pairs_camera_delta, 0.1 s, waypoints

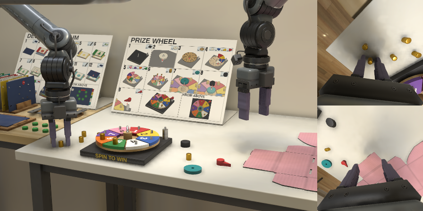R 254 19 1180, 1 97 24, 81 -15 56, 66. L -277 102 1258, 1 97 24, 96 -7 27, 29. Base. Camera 421, -1 -97 -24

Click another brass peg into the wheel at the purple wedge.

R: position x=+0 y=+0 z=+0 | L: position x=+0 y=+0 z=+0 rotation rx=+0.1 ry=-0.1 rz=-0.2 grip=-29 | base forward=+1 left=+0 turn_left=+0.0
